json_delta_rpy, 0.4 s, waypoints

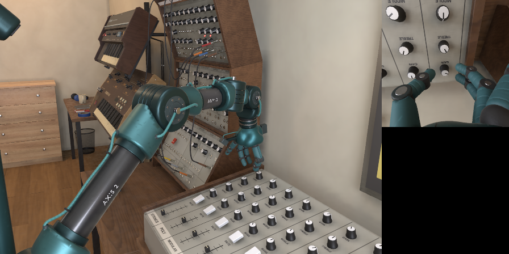R 699 287 284, 19 9 -98, -2 100 9, 36, tips 0 -28 144, 35 103 129, 12 26 147, -12 26 147, -35 98 133. Camera 68 -643 708, 39 89 -26, 92 -40 0

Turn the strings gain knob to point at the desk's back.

{"arm": {"position": {"x": 36.1, "y": 2.7, "z": -35.1}, "rotation": {"roll": 0.8, "pitch": -1.0, "yaw": -0.1}, "thumb": {"thumb_x": 0.0, "thumb_y": -0.2, "thumb_z": -0.1}, "index": {"index_x": 0.0, "index_y": 0.1, "index_z": -0.1}, "middle": {"middle_x": 0.0, "middle_y": 0.4, "middle_z": 0.0}, "ring": {"ring_x": 0.0, "ring_y": 0.5, "ring_z": -0.3}, "little": {"little_x": 0.0, "little_y": 4.8, "little_z": -4.9}}}
